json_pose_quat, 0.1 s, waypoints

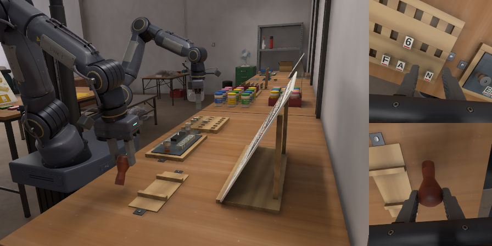R 394 -270 88, 1 16 -99, -100 5 0, 38. L 403 314 112, 0 0 -100, 29 -96 0, 38. Base. Camera 798 -828 361, -37 89 -26, 93 37 -4
{"right": {"position": [0.394, -0.270, 0.088], "rotation": [0.058, -0.688, 0.721, 0.056], "gripper": 0.038}, "left": {"position": [0.403, 0.314, 0.112], "rotation": [0.001, 0.989, 0.145, -0.002], "gripper": 0.038}, "base": [0.000, 0.000, 0.000]}

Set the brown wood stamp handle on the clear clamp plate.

{"right": {"position": [0.388, -0.256, 0.089], "rotation": [0.113, -0.663, 0.733, 0.105], "gripper": 0.028}}
